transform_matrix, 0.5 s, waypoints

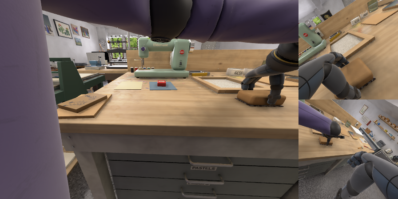R 435 -113 199, 0 0 -100, 98 -18 0, 83, tips 17 -11 104, 26 92 107, 7 92 107. L 710 49 25, 12 -12 -98, -71 -71 0, 66, tips 17 -2 106, 26 -83 107, 7 -83 107. Camera 233 68 146, 62 68 -40, 74 -68 0
right matrix: 0.185 0.983 0.001 0.435 0.983 -0.185 0.003 -0.113 0.003 0.001 -1.000 0.199; gripper: 0.083; thumb: 0.017 -0.011 0.104; index: 0.026 0.092 0.107; middle: 0.007 0.092 0.107
left matrix: 0.696 -0.708 0.122 0.710 -0.697 -0.707 -0.124 0.049 0.174 0.001 -0.985 0.025; gripper: 0.066; thumb: 0.017 -0.002 0.106; index: 0.026 -0.083 0.107; middle: 0.007 -0.083 0.107

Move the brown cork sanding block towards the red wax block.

right matrix: 0.182 0.983 -0.002 0.435 0.983 -0.182 -0.004 -0.112 -0.005 -0.001 -1.000 0.200
left matrix: 0.705 -0.698 0.126 0.710 -0.687 -0.717 -0.123 0.049 0.176 0.000 -0.984 0.037; gripper: 0.044; thumb: 0.018 -0.028 0.103; index: 0.026 -0.063 0.105; middle: 0.007 -0.071 0.106
